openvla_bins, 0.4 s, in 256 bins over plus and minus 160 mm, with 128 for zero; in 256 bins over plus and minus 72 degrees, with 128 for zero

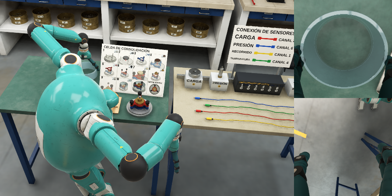R 100 273 1356, -5 75 66, -42 -61 67, 126, tips 0 -75 146, 12 74 147, -12 74 147. L -420 -202 2027, -5 74 67, 99 11 -4, 126, tips 0 85 140, 12 -81 143, -12 -81 143. Base. Camera 1260, 4 -75 -66

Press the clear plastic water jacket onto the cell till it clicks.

128 128 128 128 128 128 255 128 128 128 128 128 128 128 128 128 128 126 127 128 128 128 255 128 124 129 128 133 130 128 133 130 128 128 128
